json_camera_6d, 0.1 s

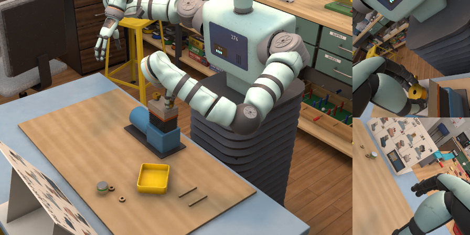R -224 -218 1525, -1 83 55, -52 47 -72, 81, tips 13 -10 103, 18 89 104, 3 90 105. L -22 -47 1447, -1 83 56, -24 54 -81, 23, tips 13 -22 105, 18 -58 106, 3 -57 105. Base. Camera 1767, 1 -83 -55
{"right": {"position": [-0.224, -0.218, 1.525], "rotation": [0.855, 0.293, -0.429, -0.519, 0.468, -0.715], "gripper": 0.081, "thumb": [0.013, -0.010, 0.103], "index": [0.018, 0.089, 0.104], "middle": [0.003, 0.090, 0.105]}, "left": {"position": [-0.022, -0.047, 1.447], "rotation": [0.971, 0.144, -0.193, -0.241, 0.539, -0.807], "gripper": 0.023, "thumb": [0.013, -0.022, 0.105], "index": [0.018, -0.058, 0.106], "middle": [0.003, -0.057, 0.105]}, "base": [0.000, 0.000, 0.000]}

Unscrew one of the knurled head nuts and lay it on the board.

{"right": {"position": [-0.224, -0.218, 1.525], "rotation": [0.855, 0.293, -0.429, -0.519, 0.468, -0.715], "gripper": 0.081, "thumb": [0.013, -0.010, 0.103], "index": [0.018, 0.089, 0.104], "middle": [0.003, 0.089, 0.105]}, "left": {"position": [-0.021, -0.047, 1.447], "rotation": [0.970, 0.143, -0.195, -0.241, 0.540, -0.806], "gripper": 0.007, "thumb": [0.013, -0.032, 0.102], "index": [0.017, -0.049, 0.104], "middle": [0.003, -0.054, 0.104]}, "base": [0.000, 0.000, 0.000]}
